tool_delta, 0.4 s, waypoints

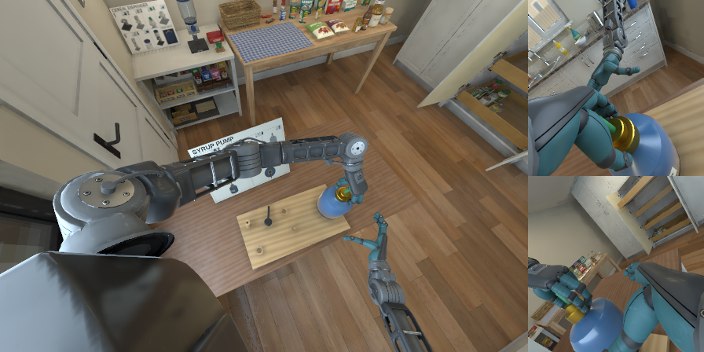R 365 685 132, -51 27 82, 85 0 53, 96, tips 15 -36 107, 21 130 107, 4 131 108, -13 131 104. L 323 666 246, 0 100 0, -49 0 87, 52, tips 16 -12 125, 24 -80 126, 6 -79 126, -10 -41 58. Base. Camera 1668, 0 90 44, 100 0 0

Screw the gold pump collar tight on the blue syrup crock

R500500500t500500500i500500500m500500501r500500501 L501501501499501430526t499513500i499485500m500484500r500501506 B500500500
